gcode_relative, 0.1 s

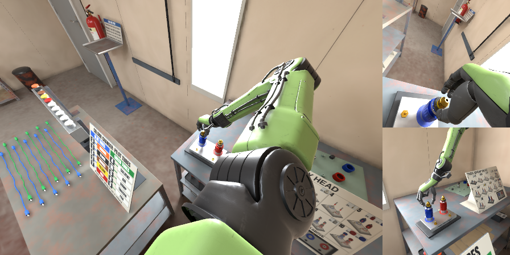R 362 -512 987, 1 2 -100, 93 -36 0, 33, tips 16 23 124, 24 70 126, 6 71 125, -10 40 66. Base. Head -52 50. Camera 96 -62 1641, 40 -51 -77, -79 -61 0

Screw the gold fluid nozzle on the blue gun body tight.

G91 G1 X1.5 Y1.6 Z-1.0 A-0.7 B0.1 C4.1 S32.6
